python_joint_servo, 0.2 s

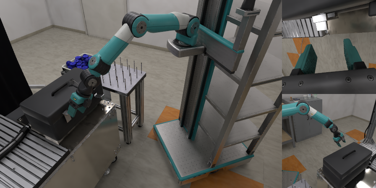R joints -19 72 62 6 17 64, 887 95 170, 49 6 -87, -64 -66 -40, 56. Torso joints 704. Camera 783 813 801, -23 -74 -63, -95 30 -1
arm.servo_j([-0.327, 1.256, 1.074, 0.104, 0.304, 1.109])
arm.gripper.move(0.056)
torso.move(0.704)

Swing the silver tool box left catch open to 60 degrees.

arm.servo_j([-0.316, 1.320, 0.962, 0.100, 0.352, 1.095])
